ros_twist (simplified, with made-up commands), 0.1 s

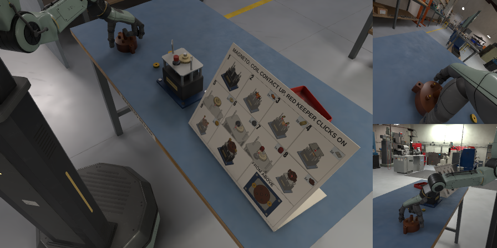R 530 -99 37, 0 0 -100, 70 -72 0, 109, tips 20 -8 148, 30 120 150, 8 120 150, -13 48 80. Base. Camera -461 -545 738, 63 12 -77, 17 -99 -2

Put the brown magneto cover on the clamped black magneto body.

twist: {linear: {x: 0.000, y: 0.000, z: 0.000}, angular: {x: 0.00, y: 0.00, z: 0.00}}
gripper: {position: 0.104}
thumb: {thumb_x: 0.001, thumb_y: 0.037, thumb_z: -0.008}
index: {index_x: 0.000, index_y: -0.020, index_z: 0.000}
middle: {middle_x: 0.000, middle_y: -0.041, middle_z: 0.000}
ring: {ring_x: 0.000, ring_y: 0.000, ring_z: 0.000}
cmd_vel: {linear: {x: 0.000, y: 0.000}, angular: {z: 0.00}}
